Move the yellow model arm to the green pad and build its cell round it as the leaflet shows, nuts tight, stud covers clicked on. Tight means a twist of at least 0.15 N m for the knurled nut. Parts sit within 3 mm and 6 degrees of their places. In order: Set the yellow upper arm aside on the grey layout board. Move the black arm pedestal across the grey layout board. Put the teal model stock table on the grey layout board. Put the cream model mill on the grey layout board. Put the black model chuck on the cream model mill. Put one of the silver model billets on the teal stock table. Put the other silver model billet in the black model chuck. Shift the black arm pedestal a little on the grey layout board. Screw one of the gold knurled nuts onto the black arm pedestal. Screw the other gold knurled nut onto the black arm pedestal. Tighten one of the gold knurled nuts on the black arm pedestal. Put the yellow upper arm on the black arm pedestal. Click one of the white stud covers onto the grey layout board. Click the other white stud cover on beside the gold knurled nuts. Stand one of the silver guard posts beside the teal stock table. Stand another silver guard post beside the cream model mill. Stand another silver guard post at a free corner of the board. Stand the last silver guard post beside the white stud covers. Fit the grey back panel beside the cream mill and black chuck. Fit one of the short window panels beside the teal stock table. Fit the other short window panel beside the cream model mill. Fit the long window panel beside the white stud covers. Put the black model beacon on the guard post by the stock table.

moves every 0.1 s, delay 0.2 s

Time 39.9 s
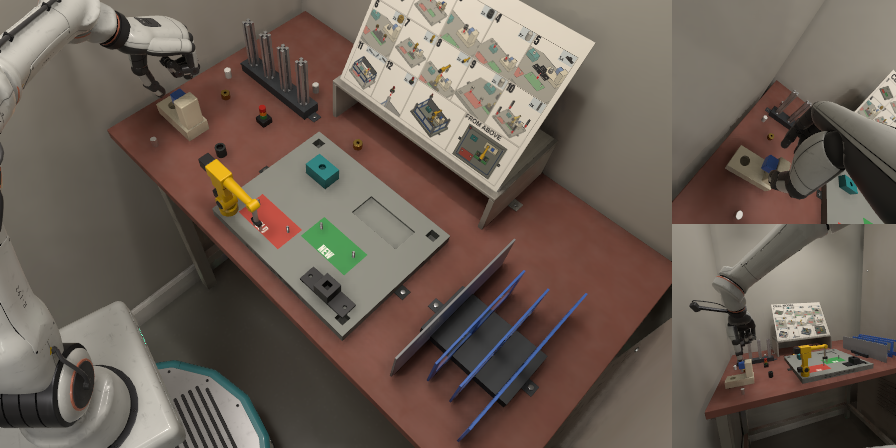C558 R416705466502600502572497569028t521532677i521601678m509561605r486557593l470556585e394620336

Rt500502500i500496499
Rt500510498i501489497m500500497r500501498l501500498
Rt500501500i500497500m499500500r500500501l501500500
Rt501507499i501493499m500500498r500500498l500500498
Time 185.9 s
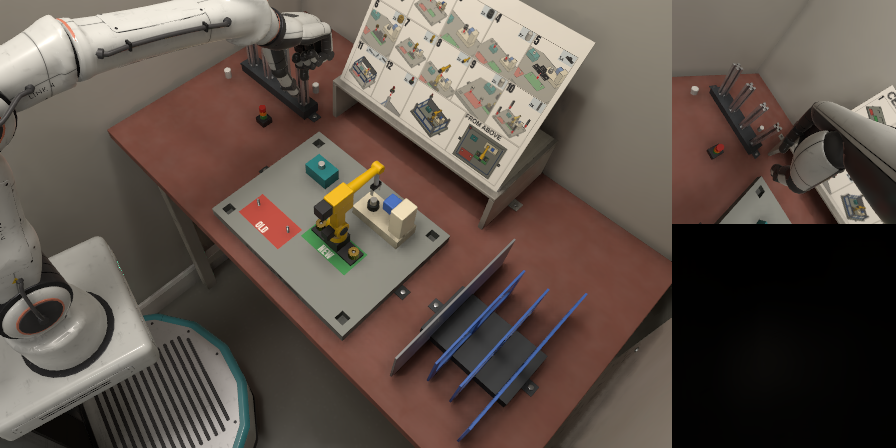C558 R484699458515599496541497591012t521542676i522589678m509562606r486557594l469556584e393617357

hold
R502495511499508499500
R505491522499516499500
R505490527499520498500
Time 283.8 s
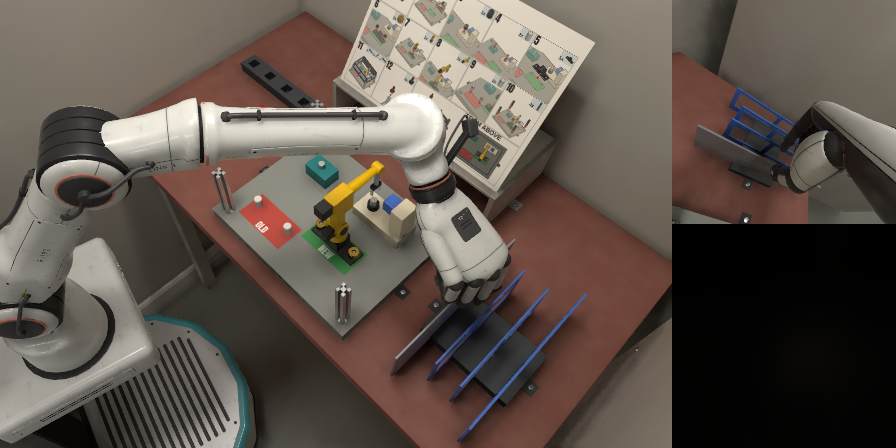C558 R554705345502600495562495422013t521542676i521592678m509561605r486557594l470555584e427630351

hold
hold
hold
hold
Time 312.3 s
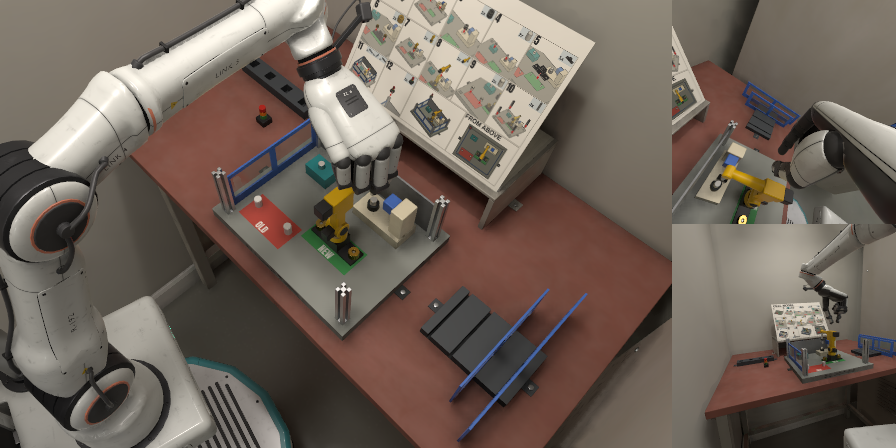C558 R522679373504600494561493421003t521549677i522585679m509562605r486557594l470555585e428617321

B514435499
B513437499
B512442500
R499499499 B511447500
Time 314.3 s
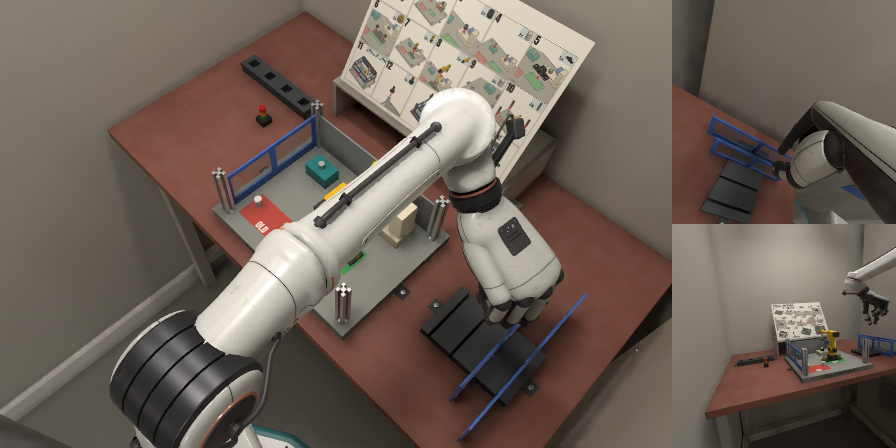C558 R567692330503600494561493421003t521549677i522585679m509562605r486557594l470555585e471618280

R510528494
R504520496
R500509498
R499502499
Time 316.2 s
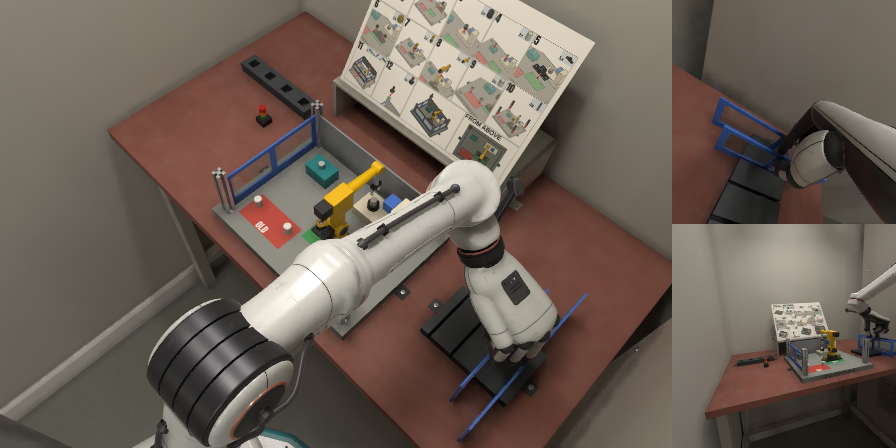C558 R572715328504600495562493422003t521549677i522585679m509562605r486557594l470555585e476620284

Ri501493500
Rt500504500i501493500
Rt500504500i501494500
Rt500504500
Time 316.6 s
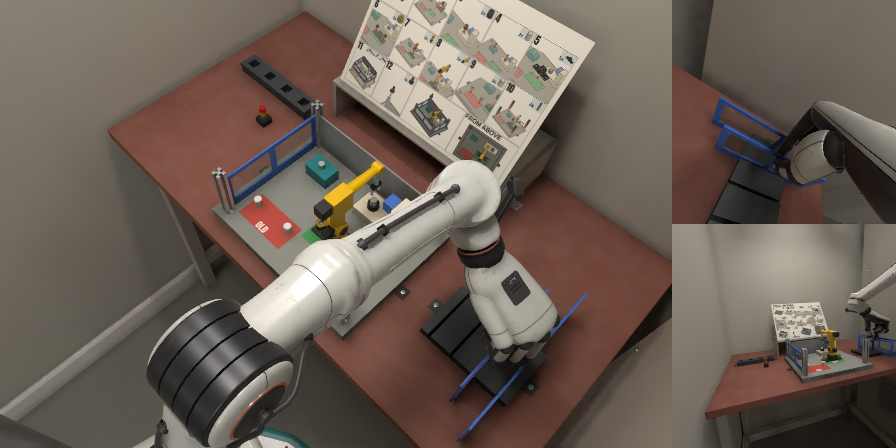C558 R572715328504600495562493422000t521554677i523578679m509562605r486557594l470555585e476620284

Rt500504499i501493498
Rt501512495i502485494m500500496r500500496l500501497
Rt502520492i504478491l501500496
Rt502523491i504478490m500500495r500500496l501501496
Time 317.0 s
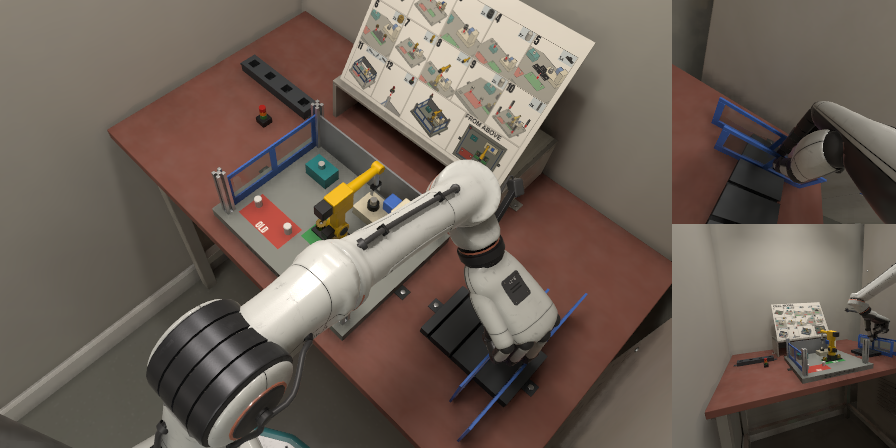C558 R572715328504600495562493422000t521554677i523574678m509562603r486557592l470556583e476620284

Ri504478491m500500495r500500496l501501496
Rr500500496
Rm500500496r500501496l501501497
Rm500500496r500501496l500501497
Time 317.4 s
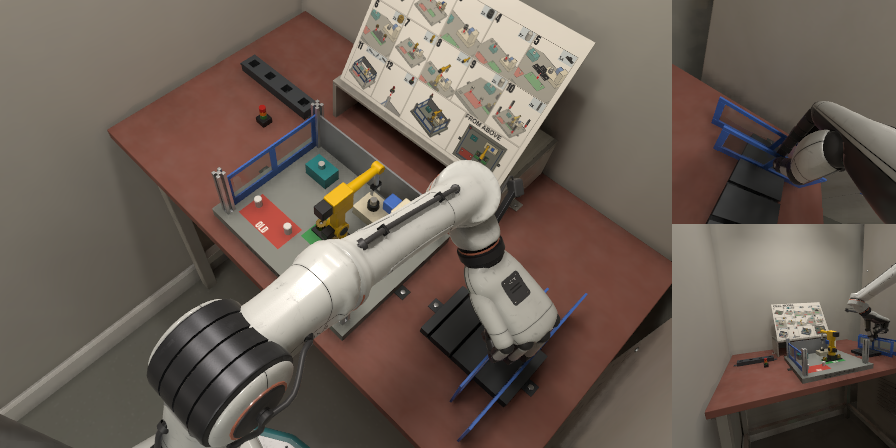C558 R572715328504600495562493422000t521556676i524574678m509562598r486557587l470557579e476620284

hold
Rt502522492m500500496r500501496l500501497
R500497499m500500496r500501496l500501497
R500490499
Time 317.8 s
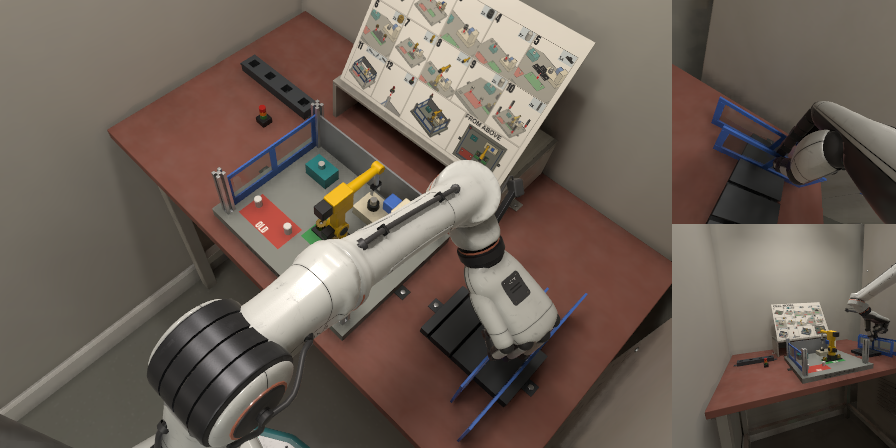C558 R572715328504600495562493422000t522556676i524574678m509562593r486558583l469558575e476620284

R499483499m500501497r499502498l500501498
R497477501
R493474504
R483468513
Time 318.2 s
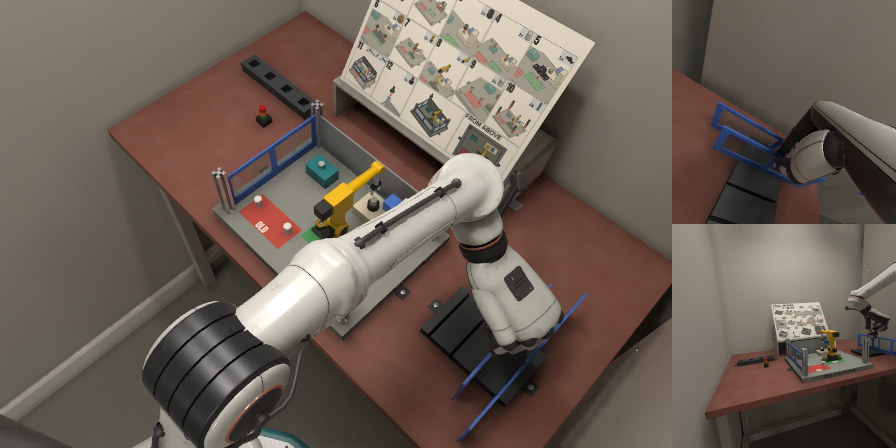C558 R572709328504600495562493422000t521556676i524574678m509563589r486560580l469560572e474619282

R472464522
R463463530
R459466533
R457467535
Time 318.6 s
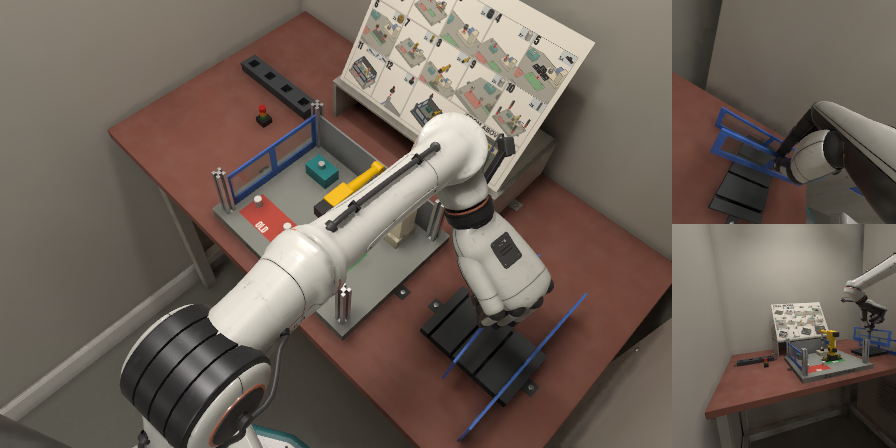C558 R561695337505600495562493422000t521556676i524575678m509563589r486560580l469560572e470618282

R458469535499500501500t503521492m500501500r500501499
R458470535
R458470535
R461475531
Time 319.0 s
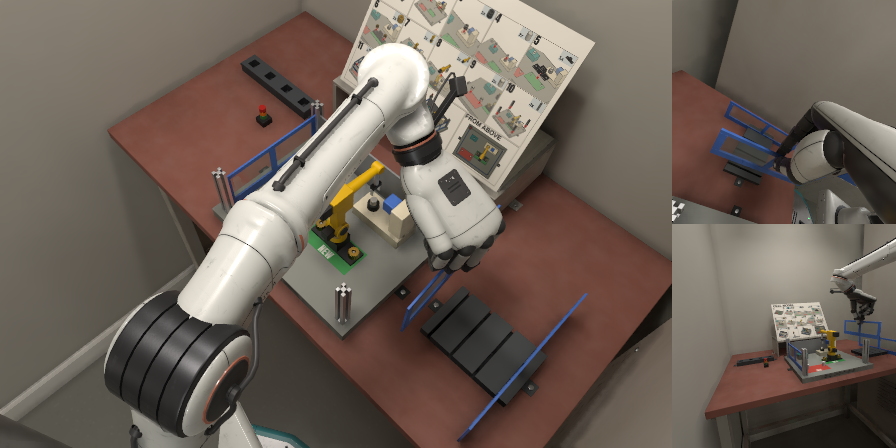C558 R540679354505600494562492422000t522556676i524574678m509564589r486561579l469560572e466619287

R466483528
R477498519
R489511508
R496510501
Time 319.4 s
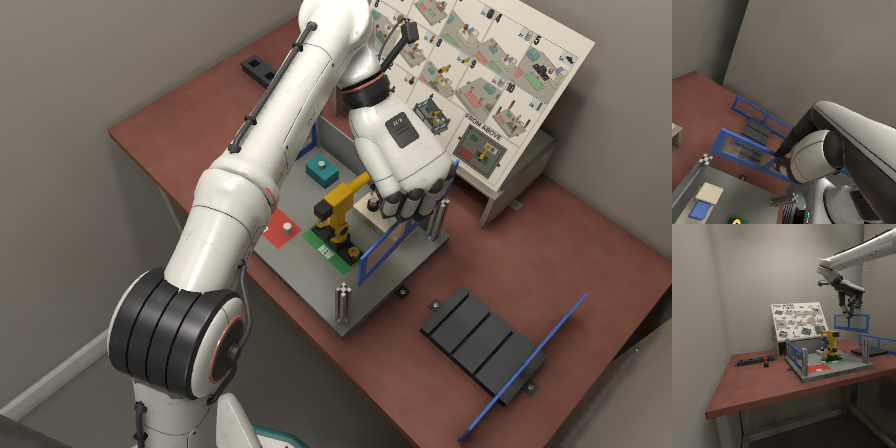C558 R528674365505600494562492422000t522556676i524574678m509564589r486561579l469560572e465621294

hold
hold
hold
Rt504522492
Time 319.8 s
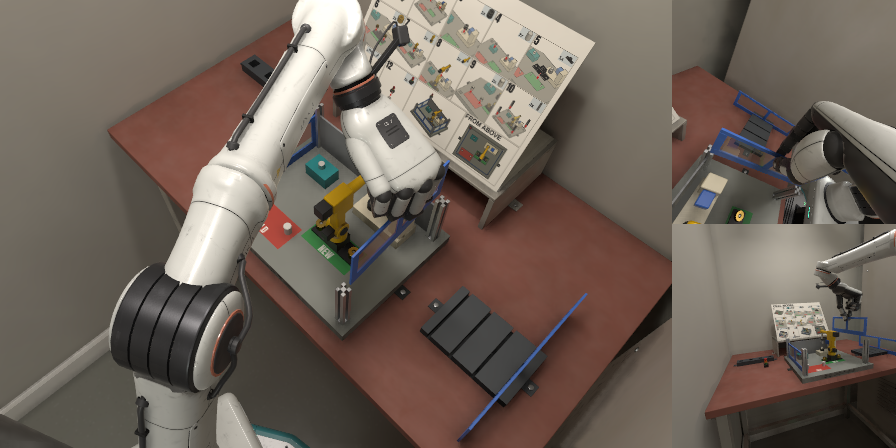C558 R527676365504600494562493422000t522556676i524575678m509564589r486561579l469560572e465622294

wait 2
R501502497498503501500
R501504497496506501500
R502504498496505501500
R501503498498503501500
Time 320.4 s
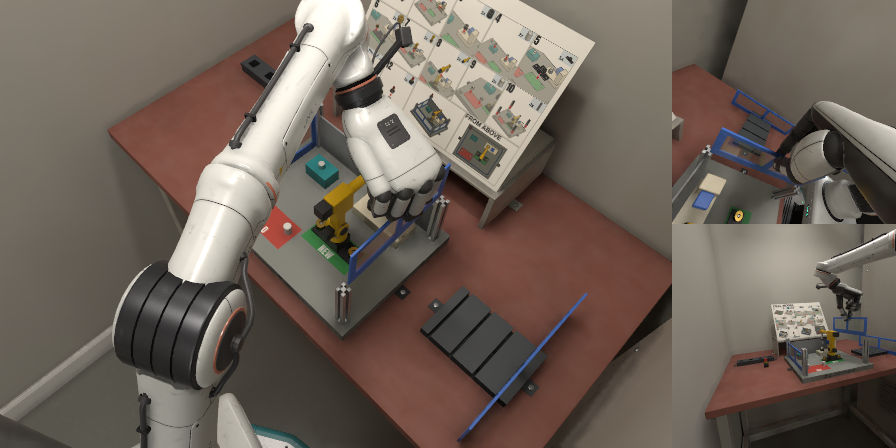C558 R528677365503600491559491420000t522556676i524575678m509564589r486561579l469560572e466623297

R501503497
R500503498499500500500
R499502500
R498501501
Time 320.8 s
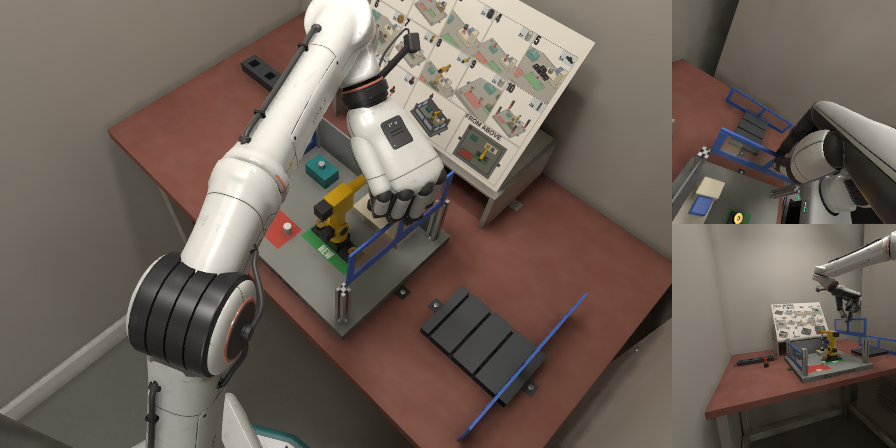C558 R528679364502599489557490418000t522556676i524575678m509564589r486561579l469560572e467624299

R498500501
R499500500
R500502500
R501503499
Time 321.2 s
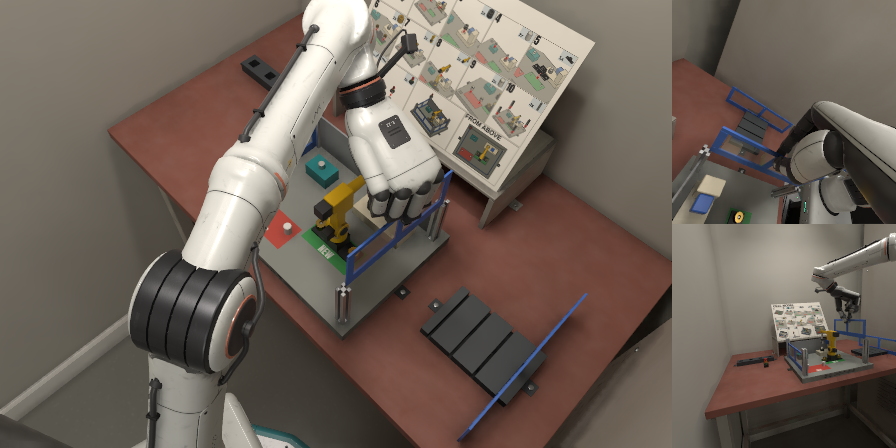C558 R527680365502599488557490418000t522556676i524575678m509564589r486561579l469560572e467625300

R501502498501500499500
R500501497502500498500
R499500497
R500499497
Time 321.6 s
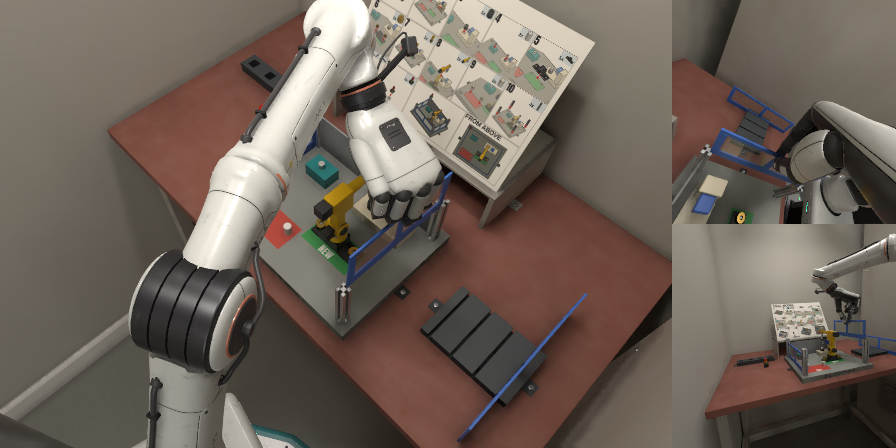C558 R528681365503599490557490418000t522556676i524575678m509564589r486561579l469560572e467624299

R501499497
Rt505522492i503478491
R499500497501500499500
R497502497
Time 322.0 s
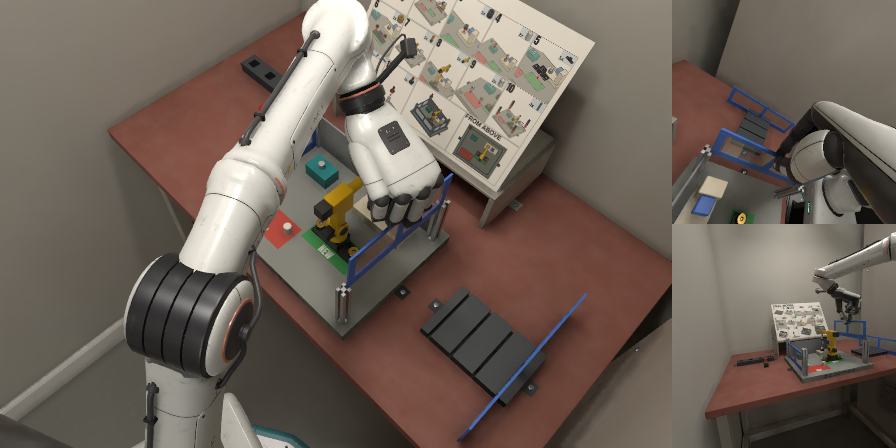C558 R528682365503599490557490418000t522556676i525575678m509564589r486561579l469560572e467624298

R497501498
hold
hold
hold
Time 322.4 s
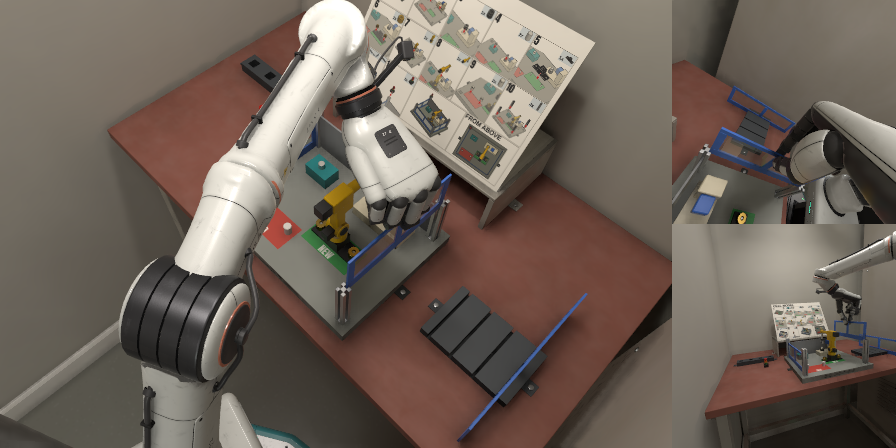C558 R527682364504599491557490418000t523556676i525575679m509564589r486561579l469560572e466623297

R499512498
R499525498
R500535499501500500500
R500537499
R499539498
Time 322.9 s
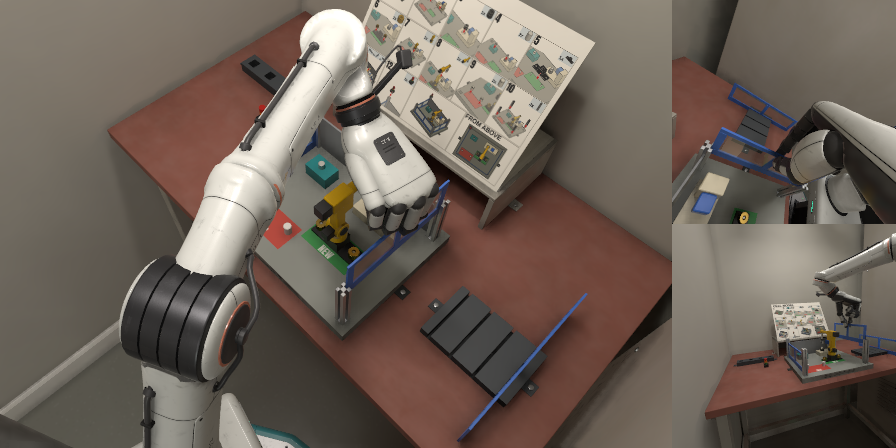C558 R527690364504599491557490418000t523556676i525575679m509564589r486561579l469560572e466623298

R499537498
R499529498
R499519498
R500509498
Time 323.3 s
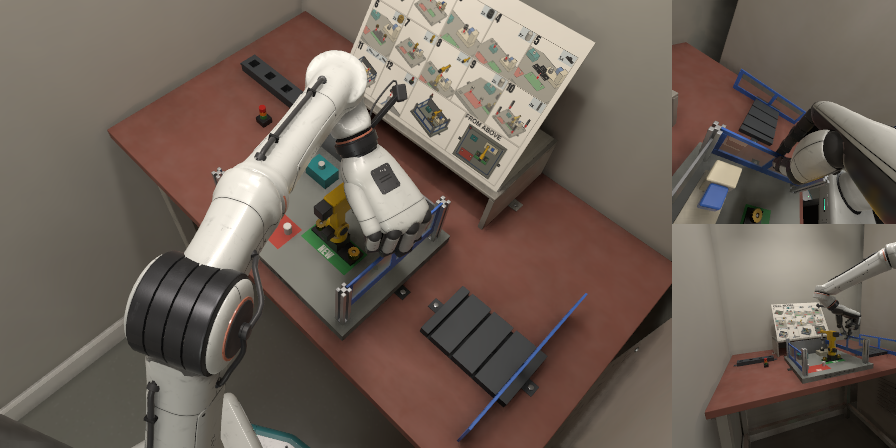C558 R527708364504599491556490418000t523556676i525575679m509564589r486561579l469560572e467624299

hold
hold
hold
Rt503511497i501489496
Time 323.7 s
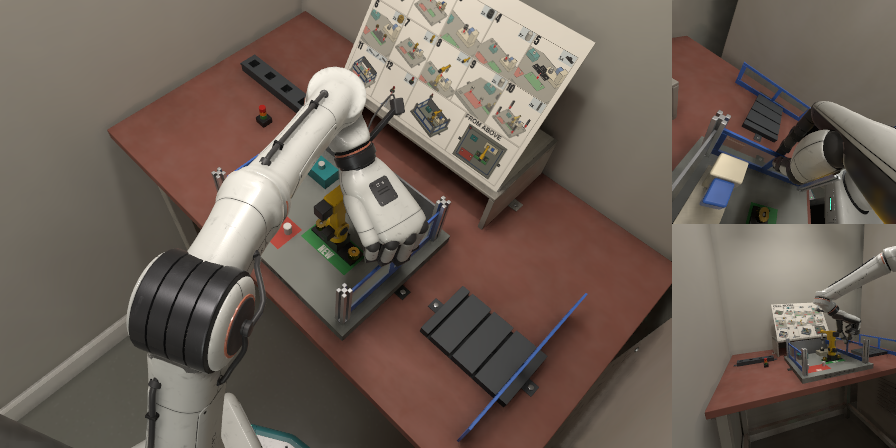C558 R527710364504600492557491418000t522556676i525575679m509564589r486561579l469560572e467624300

R500500499t501500500i500499500
Rt500499500i500501500
Rt500499500i500501500
Rt500498499i500502499
R500499498t500498500i500503500
R500497498t500493500i498509499m500498506r500500504l501498504
R500494499i498507500m500498510r500498505l500498504
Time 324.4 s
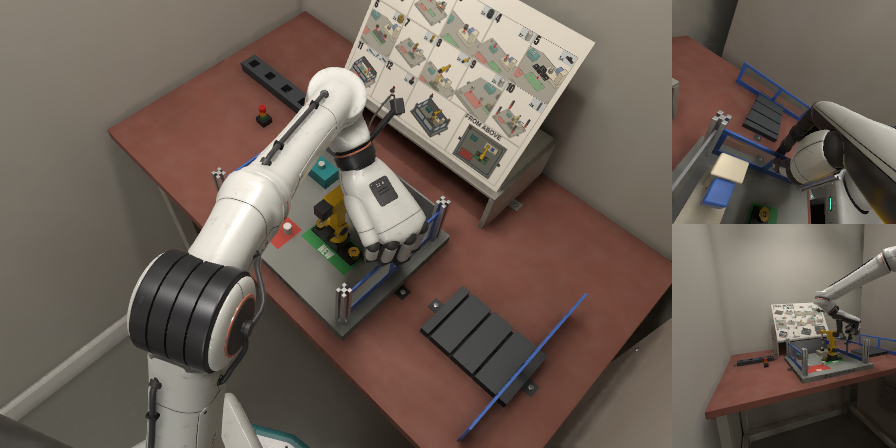C558 R527711364504600491557491418000t522553676i525578678m509564589r486561579l469560572e467624300

R500482499m500499506r500497510l501497508
R503471496t499500500i499501500m500497506l500499505
R518470482501500500500m500498506r500500505l500500505
R536477467501499500500r500500503l500500502
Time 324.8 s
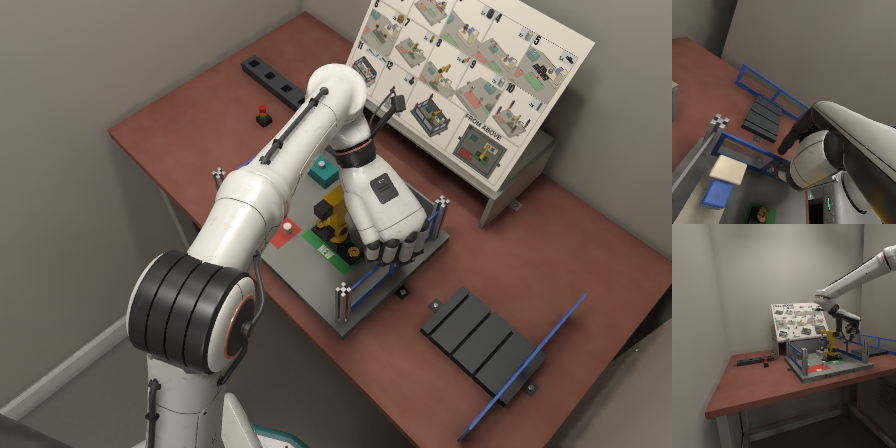C558 R528704364504600492557491418005t522547676i523585678m509562597r486558589l469556580e466624298

R547487457t500501500r500500503l501500502
R549496455501498500500m499501502l501500502
R551501454501498500500m499501502r500500502l501500502
R551501454
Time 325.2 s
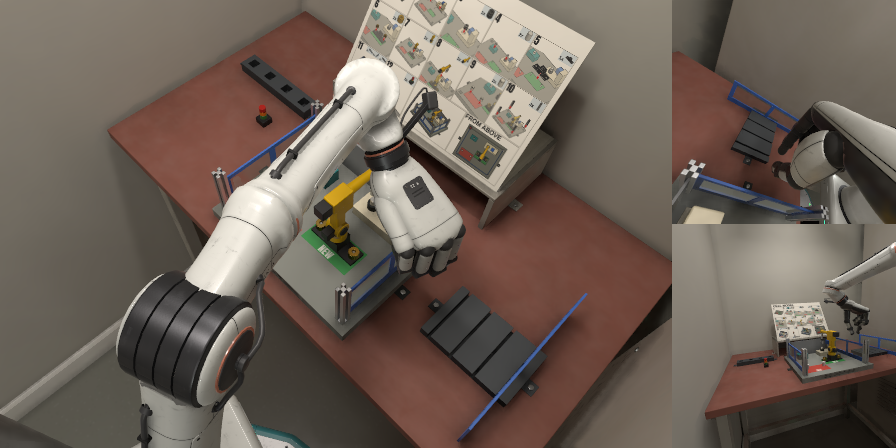C558 R546698348504600493558492419003t521548676i523584678m509560603r486558592l469557582e468620288

R550501455501498499500m500501502l500499501
R548501456m500501501
R545505458501499499500
R541509463l501500501
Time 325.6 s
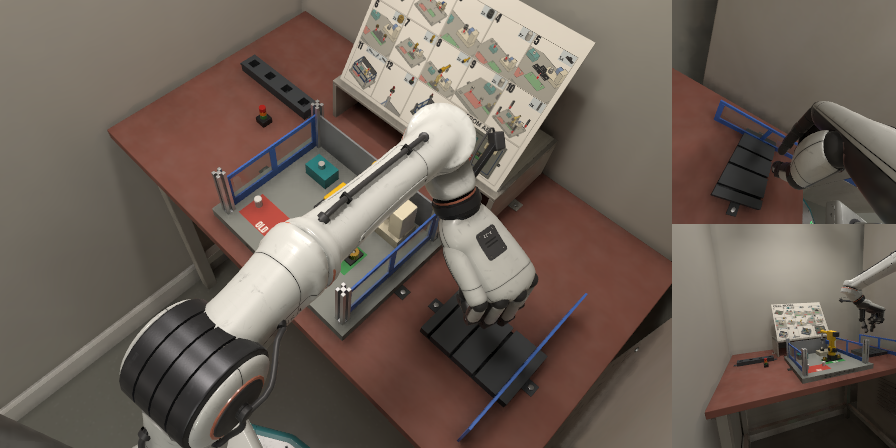C558 R567699329503600495561495421003t521548676i523584678m509562605r486558593l469556584e472618281

R526515476500499498500
R512518488
R503512496
R500504499
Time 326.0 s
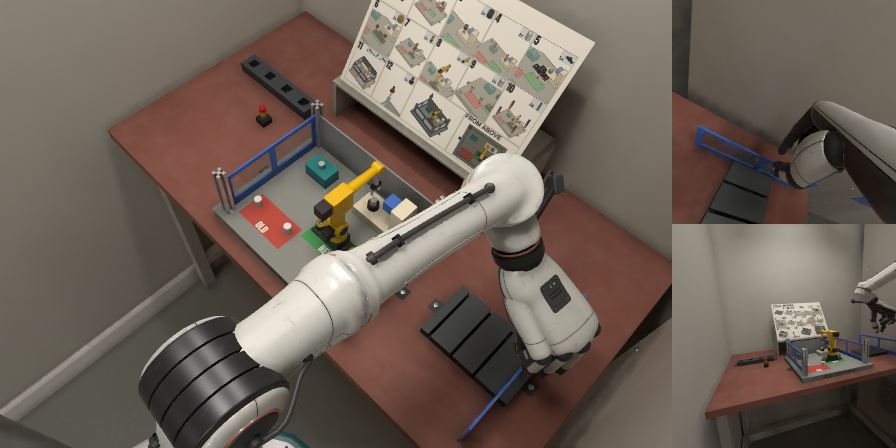C558 R580703318503600496561495421003t521548676i523584678m509562605r486558593l470556585e476619279

hold
hold
R499500499500500500500
hold
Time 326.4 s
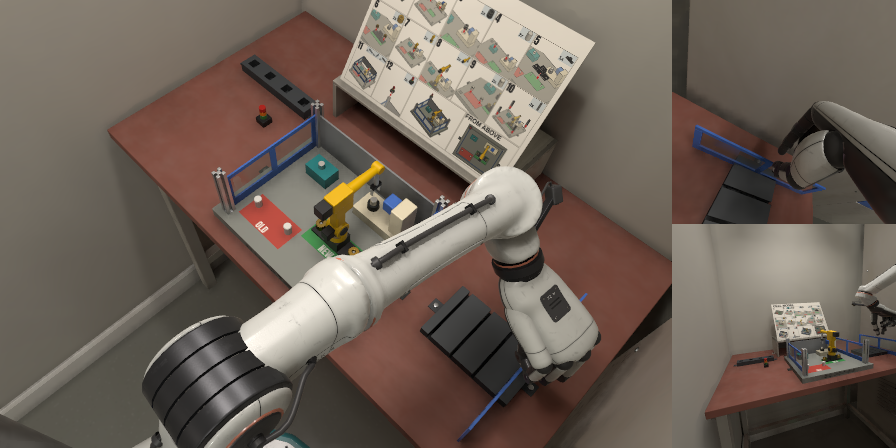C558 R580706318504600496561494421003t521548676i523584678m509562605r486558593l470556585e476619279

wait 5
R501509501
R502519502
R501522501
R500518500
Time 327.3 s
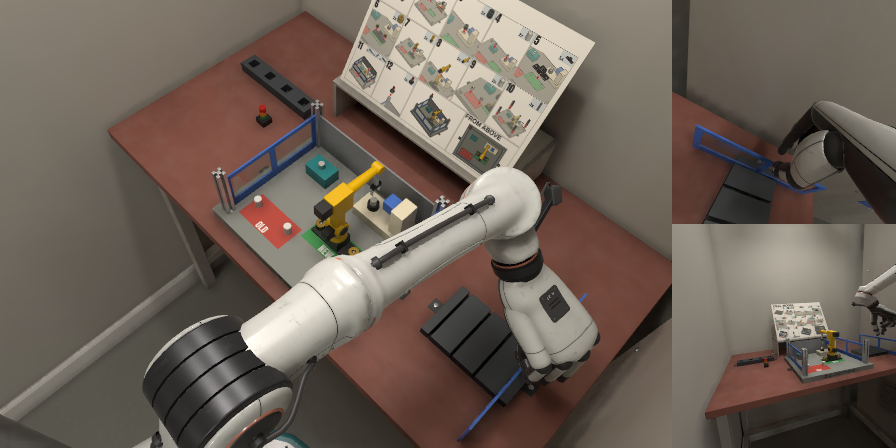C558 R581710319504600496561494421003t521548676i523584678m509562605r486558593l470556585e477620280

R500510499
hold
hold
R499498499
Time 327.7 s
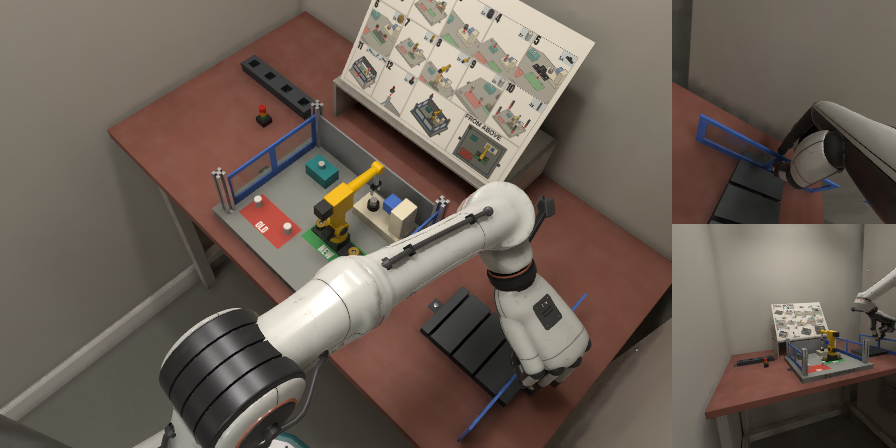C558 R581715319504600495561494421003t521548676i523584678m509562605r486558593l470556585e479620281

hold
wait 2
R499499500
hold
R499499499
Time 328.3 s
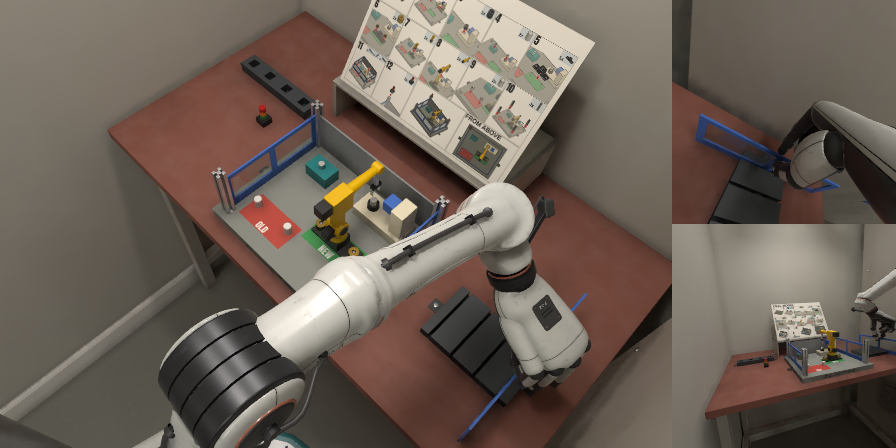C558 R581715319504600496561494421003t521548676i523584678m509562605r486558593l470556585e478620281

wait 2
Rt500504500i500496500
hold
Rt500504500i500495500
Rt500504500i500495500
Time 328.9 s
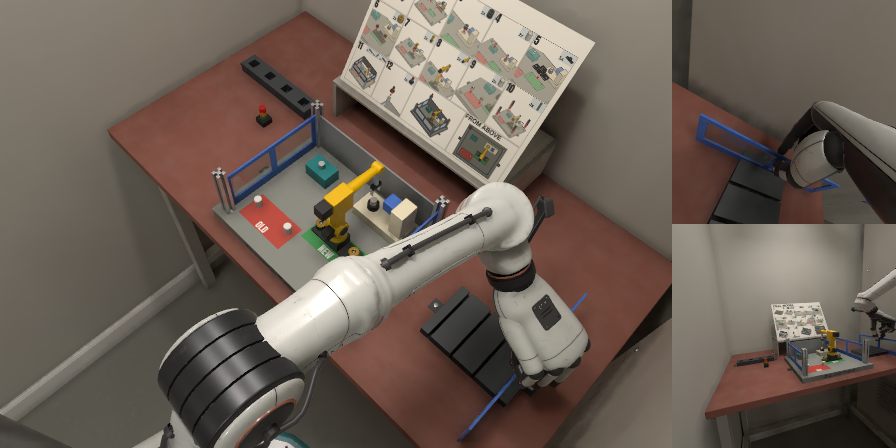C558 R581715319504600496561494421000t521551676i523582678m509562605r486558593l470556585e478620281

Rt500504500i500495500
Rt500504500i501495500
Rt500499500i500498500
Rt501507498i502492497m500500498r500500499l500500498
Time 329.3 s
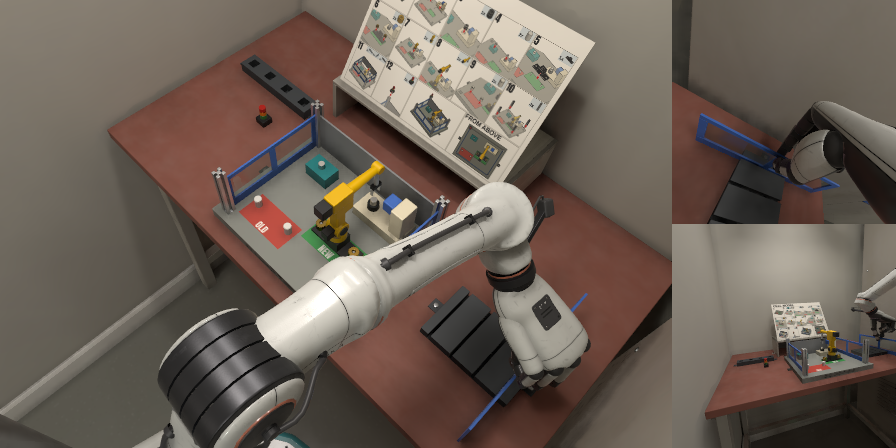C558 R581715319504600496561494421000t521555677i523577679m509562605r486558593l470556585e478620281

Rt502516494i503484493m500499495r500500496l500500496
Rt503523491i504479491l501500496
Rt502522492m500500495r500500496l501501496
Rm500500495r500500496l501501496
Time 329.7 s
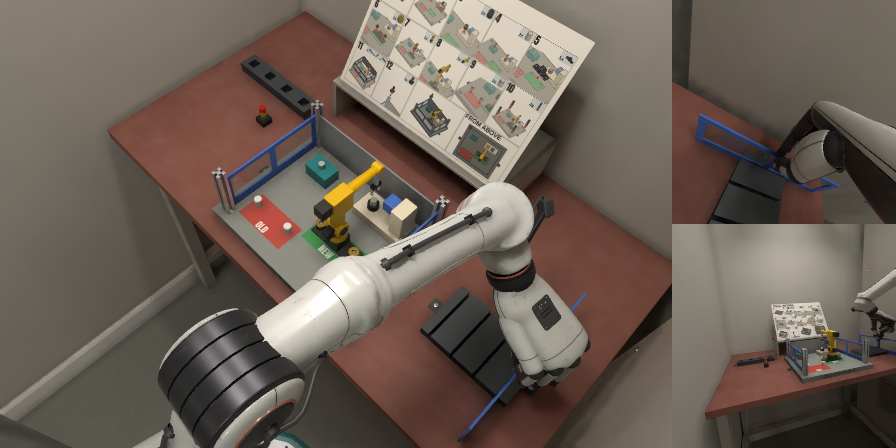C558 R581715319504600496561494421000t522556676i524575678m509561601r486558590l470556581e478620281

Rr500500496
Rm501500496r500501496l500501497
Rm501500496r500501496l500501497
R499498499
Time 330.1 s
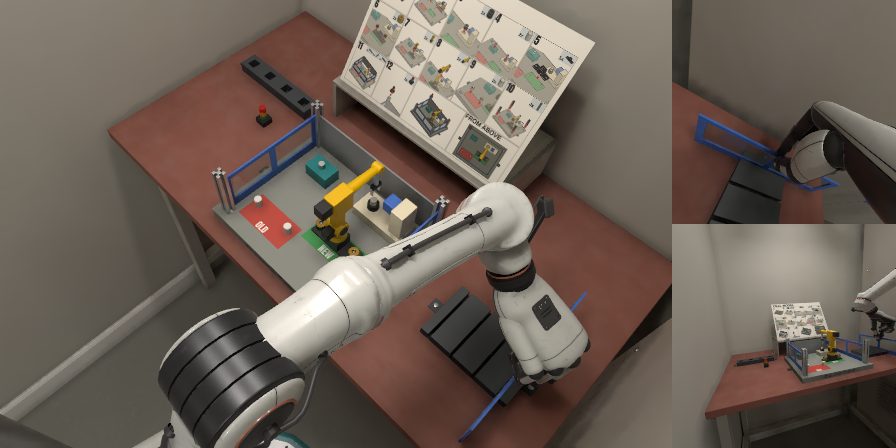C558 R581715319504600496561494421000t522556676i525575678m509561595r486558585l470558577e478620281

R499493499m500500496r499501496l500501497
R499486499
R499477500500498500500m500501497r499501497l500501498
R497471501499496500500
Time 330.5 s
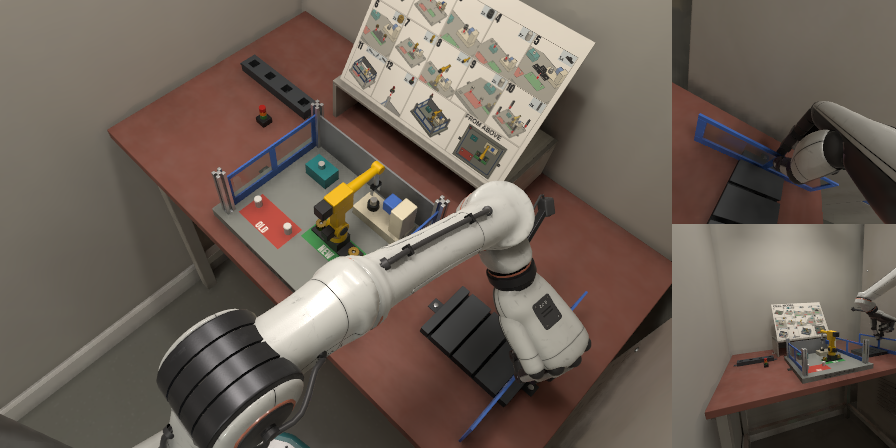C558 R581711319504600496562494421000t522556676i525575678m509562591r486559581l469559573e478620281

R490463504500492500500t502520492m500502498r500502499
R479454510500487500500
R466450515500483500500
R456455521500480500500
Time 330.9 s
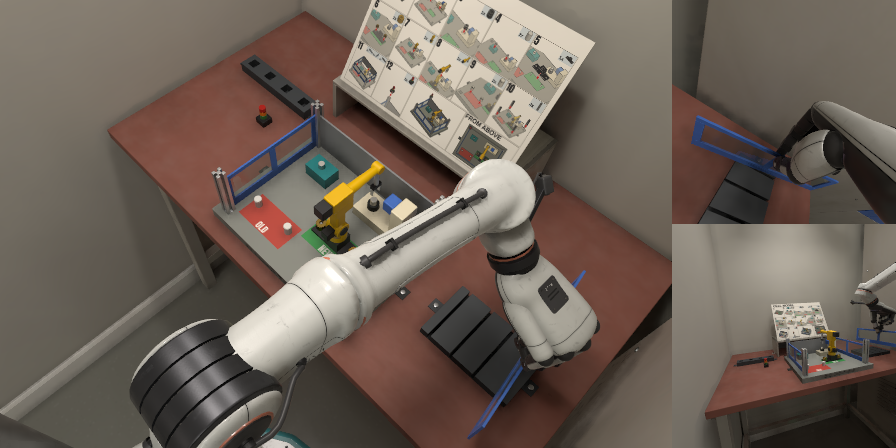C558 R576697321505600496570494429000t522557676i525575678m509564589r486560580l469559573e470617276

R450462524500478501500
R449467525500477501500
R446468527501476501500
R446472526501475501500
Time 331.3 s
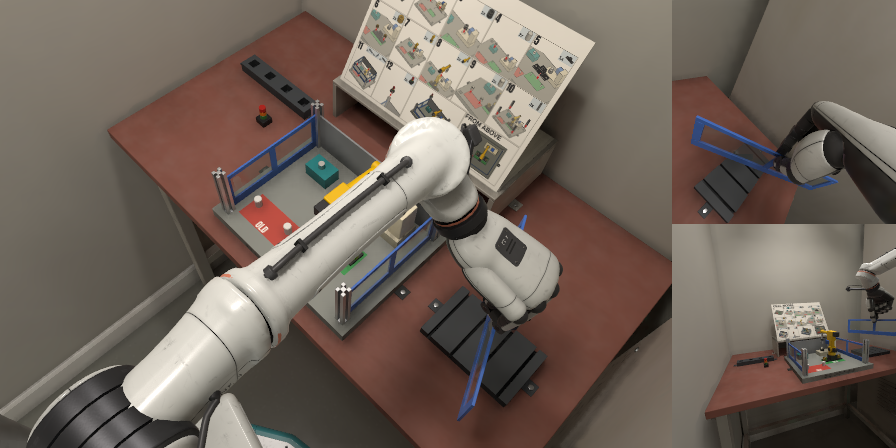C558 R556679332507600497589493456000t522557676i525575678m509564589r486560580l469559573e455614263

R444474528501473502500
R444478528501474502500t503520493
R443482529501474502500
R442486529501474502500
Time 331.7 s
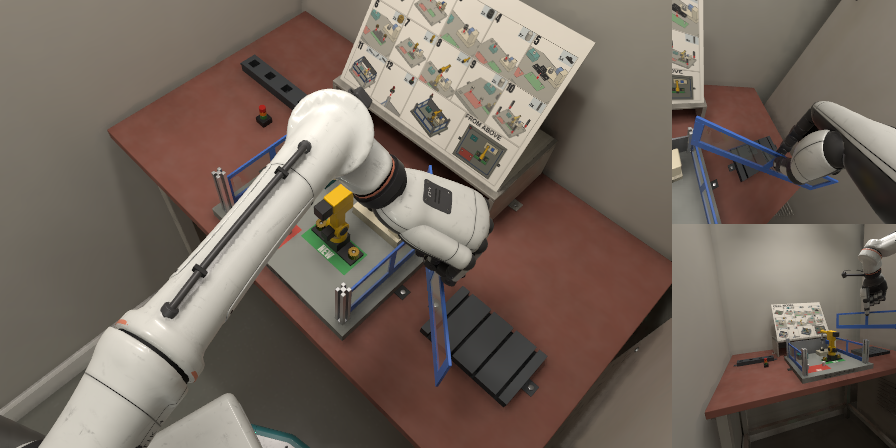C558 R529667346508600499600492497000t522557676i525575678m509564589r486560580l469559573e447614250

R440492530501474502500
R441499529501475502500
R441505530501476502500
R442509530501478502500
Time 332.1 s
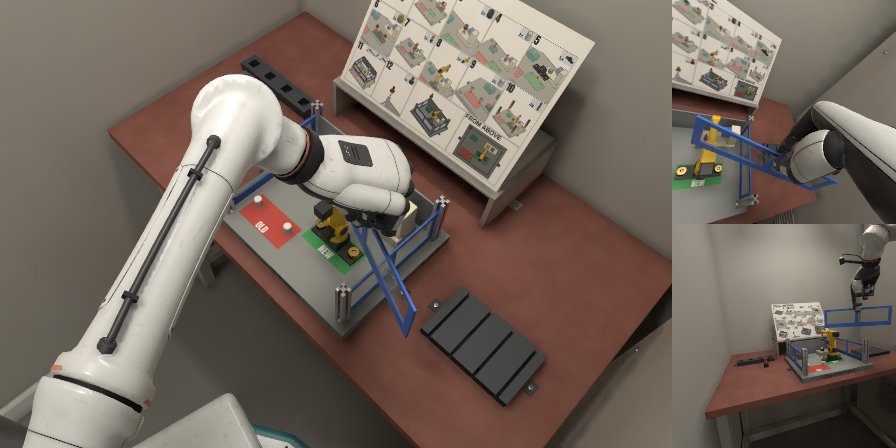C558 R503665359508600501594492534000t522557676i525575678m509564589r486560580l469559573e448615241

R443513528501481503500
R449516525501484503500
R462519519501488502500t504520492
R479522511501492502500
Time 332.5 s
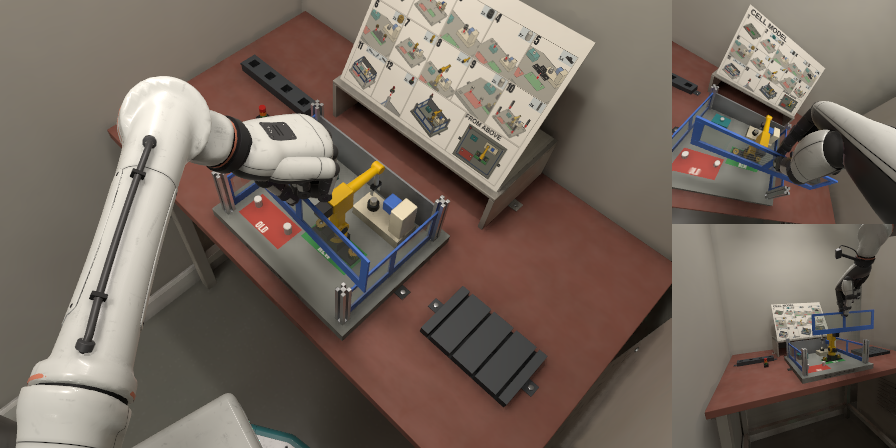C558 R480670371506600503581493558000t522557676i525575678m509564589r486560580l469559573e452615241

R492518504
R499508500
R500502499
hold
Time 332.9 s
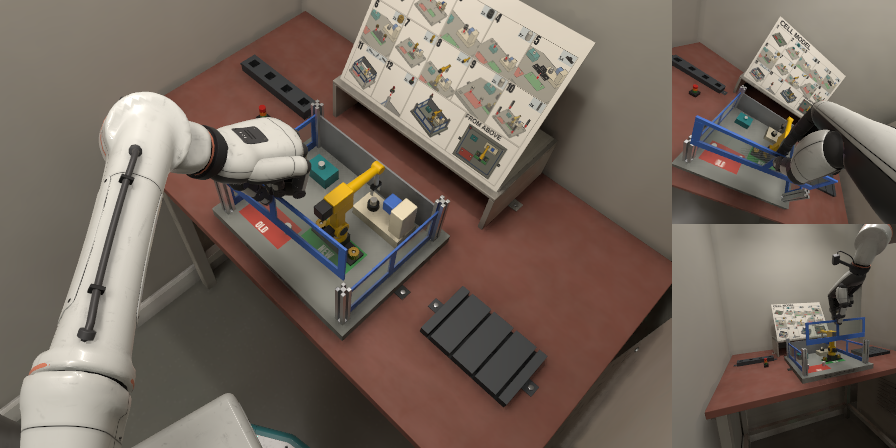C558 R476676373505600504579494562000t522557676i525575678m509564589r486560580l469559573e453615242

hold
hold
hold
R502500499
hold
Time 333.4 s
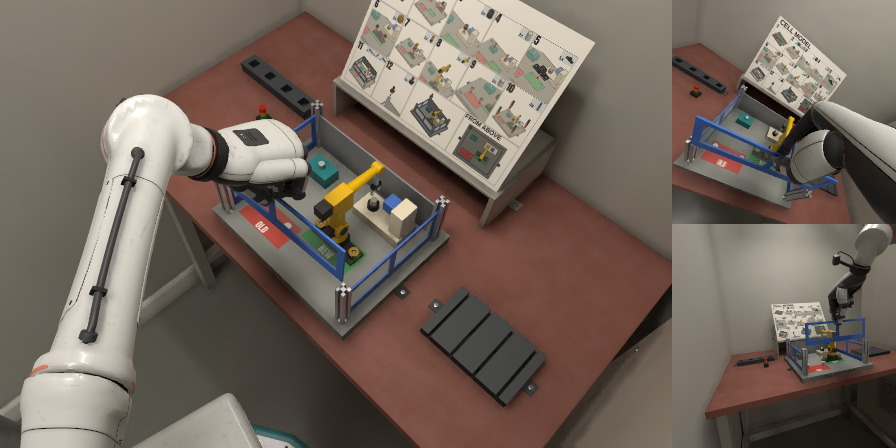C558 R476676373505600504579494561000t522557676i525575678m509564589r486560580l469559573e453615242

hold
R501499499
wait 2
Rt505520493
hold
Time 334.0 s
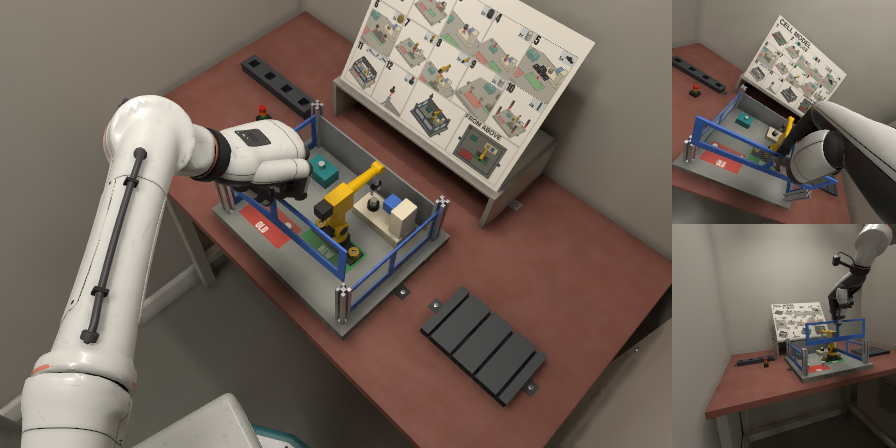C558 R477677373505600504579494561000t522557676i525575678m509564589r486560580l469559573e453615242

hold
R500501500500502498500
R499502500500503496500
R499501500500503496500
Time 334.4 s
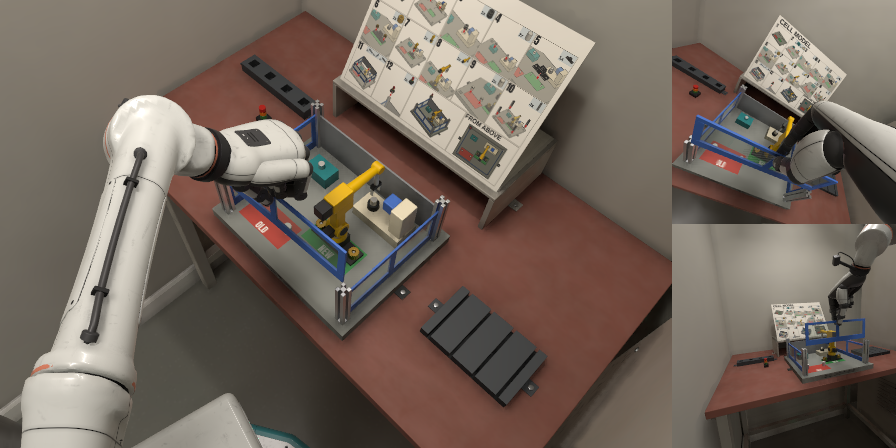C558 R477677373506600504579493560000t522557676i525575678m509564589r486560580l469559573e453615243

R499500500500502497500
R500502499
R500504499
R500502498
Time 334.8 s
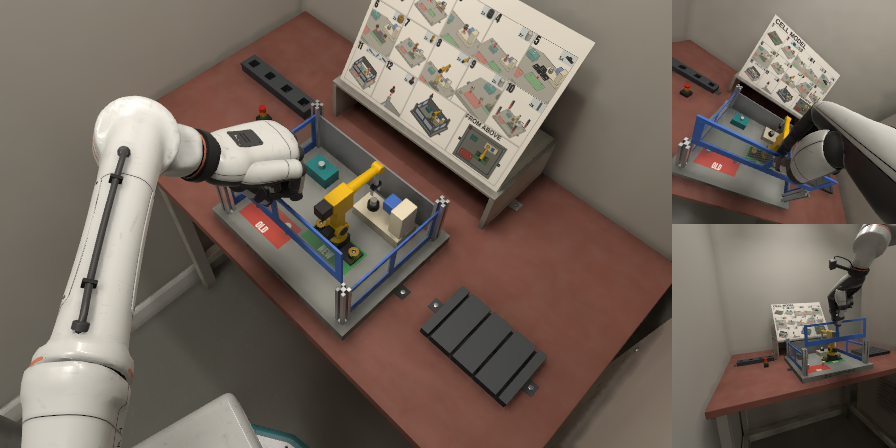C558 R476678373510599504581489558000t522557676i525575678m509564589r486560580l469559573e453615244

R499500497
R498500497
R498501498
R499502500
